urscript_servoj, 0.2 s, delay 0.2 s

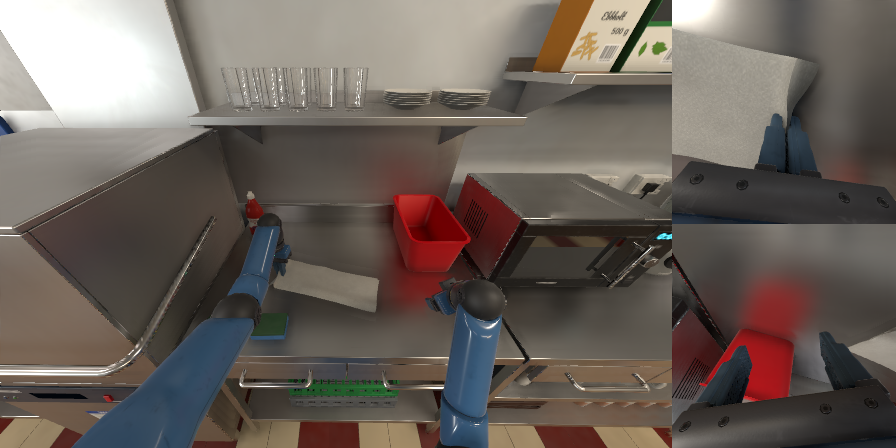R joints 11 14 136 -1 -111 -33, 527 -304 125, 61 -13 -78, -25 90 -35, 78. L joints 1 57 44 2 -101 -12, 720 219 14, -1 -3 -100, 19 98 -3, 7. Torso joints 621. Camera 118 1 664, 82 1 -58, 1 -100 0
servoj([0.1901, 0.2470, 2.3696, -0.0109, -1.9372, -0.5828]) # right
rq_move(43) # right
servoj([0.0165, 0.9866, 0.7684, 0.0311, -1.7633, -0.2041]) # left
rq_move(237) # left
set_torso([0.621])

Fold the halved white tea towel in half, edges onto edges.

servoj([0.1912, 0.2466, 2.3706, -0.0098, -1.9376, -0.5831]) # right
servoj([0.0036, 0.9762, 0.8524, 0.0311, -1.8355, -0.1885]) # left
rq_move(243) # left
